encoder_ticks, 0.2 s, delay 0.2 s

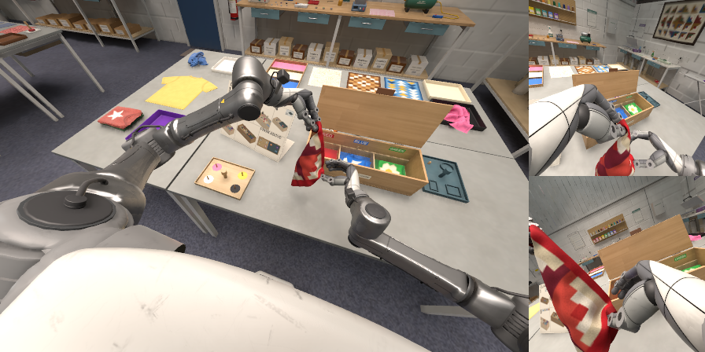R joints 27 47 -68 116 -36 -46 152, 570 -50 227, 40 79 -46, 91 -37 17, 36, tips 14 25 134, 25 77 135, 6 77 135, -11 77 131. L joints 43 45 -34 128 60 -65 74, 580 31 397, -19 -68 -71, -97 26 0, 0, tips 17 -44 135, 24 -56 136, 7 -53 136, -11 -51 131. Torso joints 853. Base. Head 20 54. Camera 124 25 741, 54 20 -82, 34 -94 0
2350,2577,1277,3373,1639,1525,3773,36,14,25,134,25,77,135,6,77,135,-11,77,131,2542,2555,1666,3502,2727,1314,2894,0,17,-44,135,24,-56,136,7,-53,136,-11,-51,131,853,0,0,2048,2277,2668

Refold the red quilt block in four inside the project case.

2301,2610,1324,3417,1650,1546,3740,36,14,25,134,25,77,135,6,77,136,-12,77,131,2543,2555,1666,3503,2727,1314,2894,0,20,-69,124,21,-41,130,6,-45,132,-11,-51,132,853,0,0,2048,2277,2668
